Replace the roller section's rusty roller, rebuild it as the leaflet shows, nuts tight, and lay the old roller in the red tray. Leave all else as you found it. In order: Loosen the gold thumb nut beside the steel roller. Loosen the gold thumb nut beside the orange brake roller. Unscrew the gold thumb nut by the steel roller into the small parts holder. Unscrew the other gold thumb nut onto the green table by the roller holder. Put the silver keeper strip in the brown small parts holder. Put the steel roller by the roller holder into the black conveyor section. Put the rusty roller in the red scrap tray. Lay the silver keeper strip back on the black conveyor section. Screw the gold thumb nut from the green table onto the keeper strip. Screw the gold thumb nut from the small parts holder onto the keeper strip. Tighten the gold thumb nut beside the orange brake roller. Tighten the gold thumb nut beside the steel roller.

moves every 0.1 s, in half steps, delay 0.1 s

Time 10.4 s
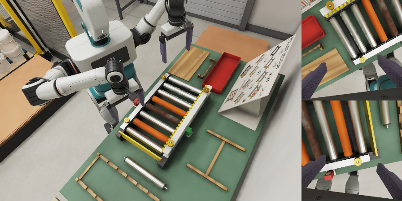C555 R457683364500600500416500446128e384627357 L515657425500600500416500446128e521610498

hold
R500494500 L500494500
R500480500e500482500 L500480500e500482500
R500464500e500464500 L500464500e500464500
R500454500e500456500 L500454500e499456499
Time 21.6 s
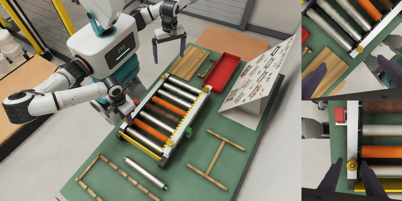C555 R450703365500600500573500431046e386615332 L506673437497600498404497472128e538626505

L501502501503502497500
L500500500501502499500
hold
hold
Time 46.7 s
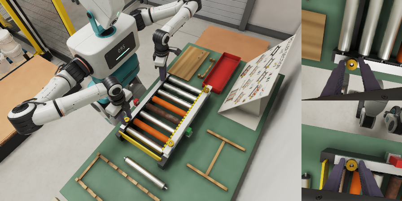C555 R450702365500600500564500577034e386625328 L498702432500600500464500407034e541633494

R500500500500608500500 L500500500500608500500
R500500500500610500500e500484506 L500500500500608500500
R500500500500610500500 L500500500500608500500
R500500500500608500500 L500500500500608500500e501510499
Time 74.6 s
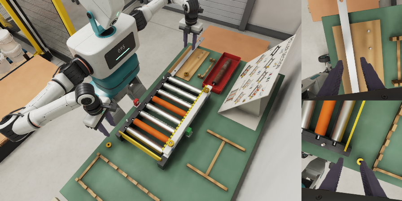C555 R432691345503600499463500407043e359644331 L540703491501600500582499442043e512652559

R471502481
hold
hold
hold
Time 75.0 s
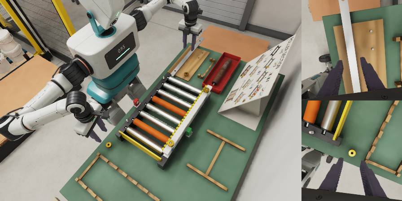C555 R425691341500600501465501406043e354647333 L540704491501600500582500442043e512652559

hold
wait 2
R499500499 L501502499
hold
hold
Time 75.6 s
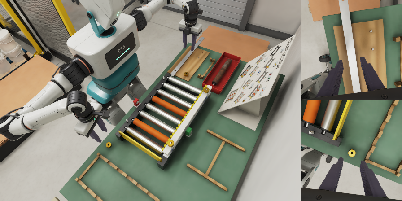C555 R425691341500600500465500406043e354647333 L540704491500600500582500442043e512652559

hold
L500520500500500500494
L500542500
L500550503
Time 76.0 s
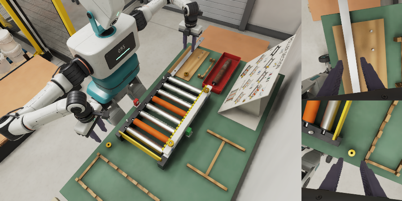C555 R425691341500600500465500406043e354647333 L540708491500600500582500442043e512652559

L500550503
L500542500
L501530499
L500516500
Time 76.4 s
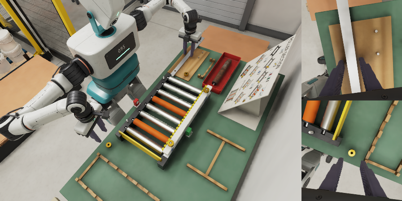C555 R425691341500600500465500406043e354647333 L540718491500600500582500442037e510653560

hold
L500500500
hold
L500500500500500500462
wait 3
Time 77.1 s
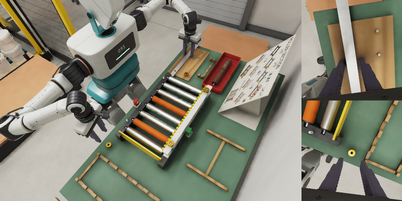C555 R425691341500600500465500406043e354647333 L540719491500600500582500442037e510653560

hold
hold
L500494500
L500470500
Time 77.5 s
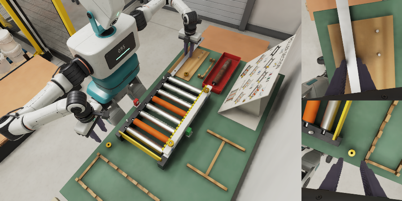C555 R425691341500600500465500406043e354647333 L540719491500600500582500442024e510653560

L501440499
R500500500 L500414497
L496400493
L480410472
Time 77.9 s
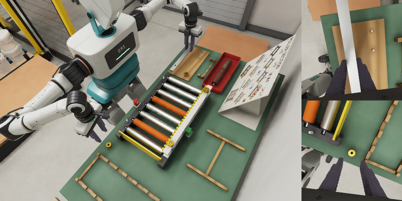C555 R425691341500600500465500406043e354647333 L540704491501600500582499442024e511652560

L462432447
L447462428e548460452
L440488418e550452442
L439498414e549450434
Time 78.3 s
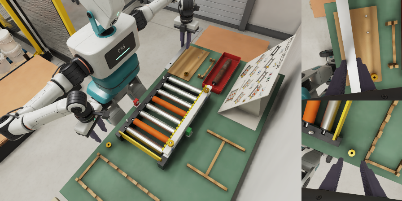C555 R425691341500600500465500406043e354647333 L531692479501600501582500442024e520646552

L437500412e548450424
L437500412e545450416
L437500412e540452406
L436500411e533452396
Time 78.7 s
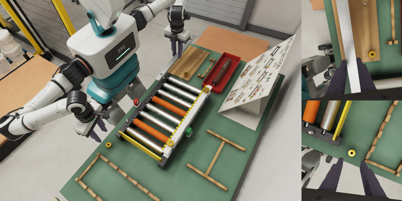C555 R425691341500600500465500406043e354647333 L517692460501600501582500442024e531634534

L437500409e524456391
L439500411e516462388
R500500500 L439500411e506466387
L437500409e496468386
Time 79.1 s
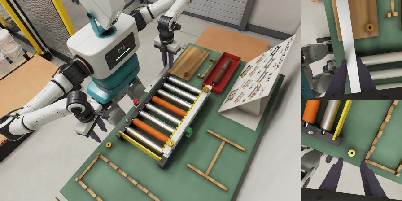C555 R425691341500600500465500406043e355647333 L503692440501600501582500442024e537624509

L437500409e488474386
L437498409e479480389
L437500409e471486395
L437500409e464490399
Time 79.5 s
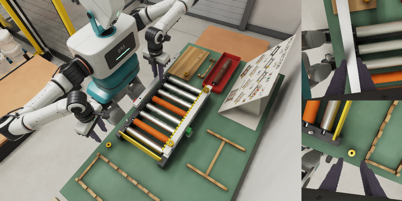C555 R425691341500600500465500406043e354647333 L489692421501600501582500442024e534618483

L439500411e458494405
L443506418e457498415
L450516428
L471528455
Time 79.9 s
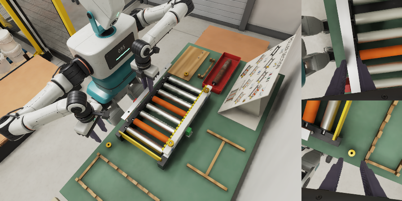C555 R425691341500600500465500406043e355647333 L476693403501600501582500442024e525616461

L490536482
L501526496
L501508499499500501500
hold
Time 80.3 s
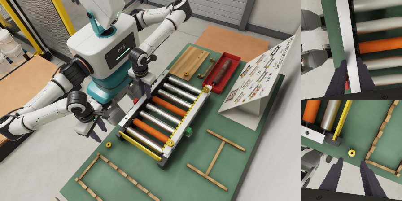C555 R425691341500600500465500406043e354647333 L474699399500600500582500442024e522619455

hold
L500506500
L500514500
L500520500
L500524500
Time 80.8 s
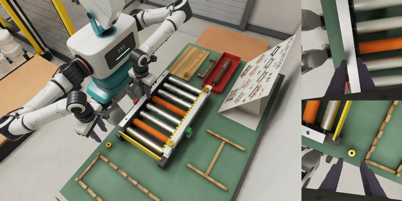C555 R425691341500600500465500406043e354647333 L474700399500600500582500442024e522620454

L500524500
L500520500
L500510500
hold
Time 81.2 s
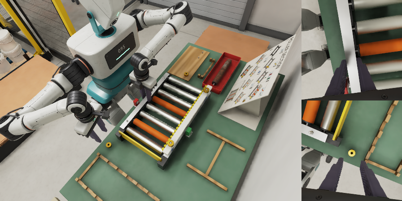C555 R425691341500600500465500406043e354647333 L474706399500600500582500442024e523622453

hold
L500502500500500500514
hold
hold
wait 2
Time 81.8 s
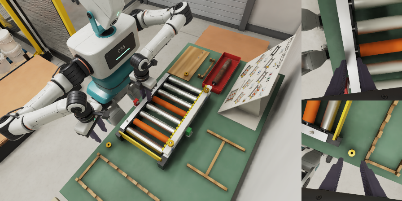C555 R425691341500600500465500406043e354647333 L474706399500600500582500442035e523622453

hold
R500512500 L500486500
R500534500 L500460500
R500548500 L506442506500494500500
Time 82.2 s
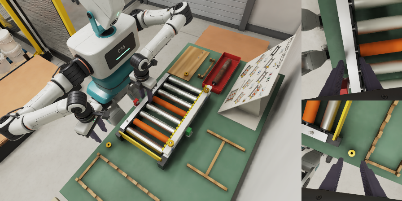C555 R425692341500600500465500406043e354647333 L474705399500600500582500442038e523622453

R500548500 L516436512500484500500
R500534500 L526448522500476500500
R500516500 L532472528501470501500
L543490536501460501500e518484551
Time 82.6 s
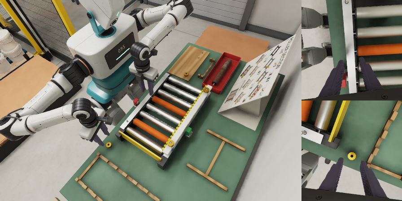C555 R425702341500600500465500406043e352649334 L477692401500600500587500451038e524616460

L558498547500448500500
L566500558500438500500
L571502562501432499500
L573500562503430500500
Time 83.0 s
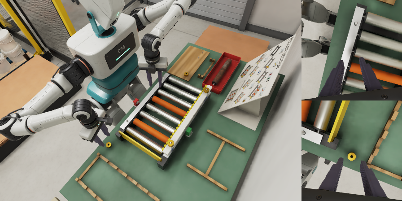C555 R425702341500600500465500406043e352650335 L489691412500600499599500488038e529613475

L575500563503430500500
L574500565501430499500e509498592
L575500563501430499500e503500589
L575500563501430499500
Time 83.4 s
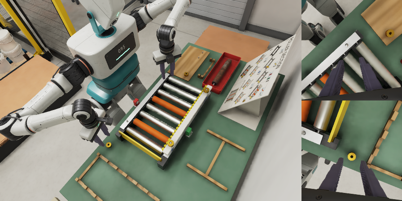C555 R425702341500600500465500406043e352650335 L506691426500600500591501542038e533614495

L575500563501430499500
L569500561501434499500
L562500554501442499500
L553506546501452499500
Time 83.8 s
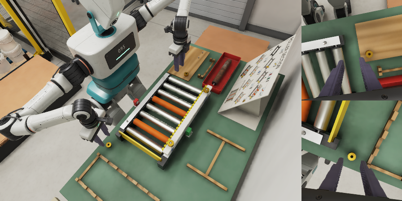C555 R425702341500600500465500406043e352649335 L522691440499600499557501582038e533617514

L543516536501460499500
L530530523501472499500e498512520
L516544512501486499500e502510507
L504538504
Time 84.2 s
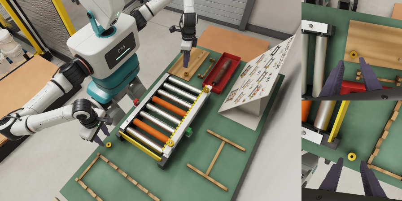C555 R425702341500600500465500406043e352650335 L531695448500600500528500596038e532621523

L501518501500500500500
hold
hold
hold
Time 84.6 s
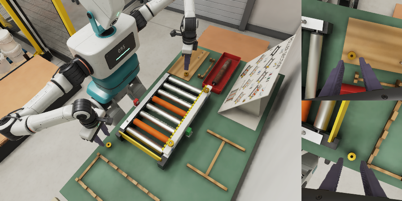C555 R425702341500600500465500406043e352650335 L532700448500600500527500596038e533623523

R500524500 L499524499500500500505
R499550501 L499550499
R499564501 L500564500
R500566500 L500564500
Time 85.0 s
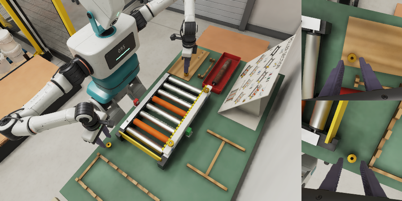C555 R425709341500600500465500406043e351650335 L532707448500600500526500596038e534625522

R500554500 L500554500
R500538500 L500540500e510526496
R500520500 L500520500e506520503
Le501508501
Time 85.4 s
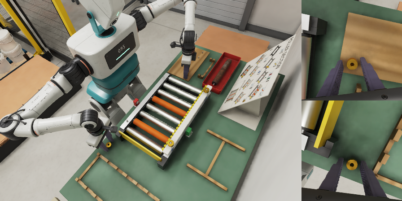C555 R425720341500600500465500406043e351652335 L532718448500600500527500596043e536630521

L500500500
hold
R500500500500500500460 L500500500500500500460
R500500500500500500460 L500500500500500500460
R500500500500500500460 L500498500500500500460
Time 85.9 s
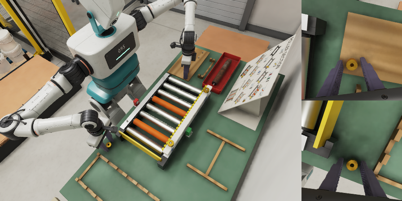C555 R425720341500600500465500406043e350652336 L532718448500600500527500596043e537631521

hold
R500500500500500500474 L500500500500500500469
hold
R500496500 L500496500
R500474500500496500500 L500474500500494500500
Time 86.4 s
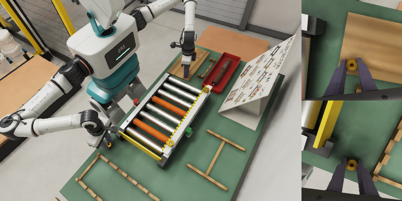C555 R425720341500600500465500406026e350652336 L532718448500600500527500596026e537631521

R500450500500494500500 L500448500500490500500
R500428500500492500500 L500424500500486500500
R501414501500488500500 L496412496500480500500
R512414511500480500500 L476420488501466501500e488458489
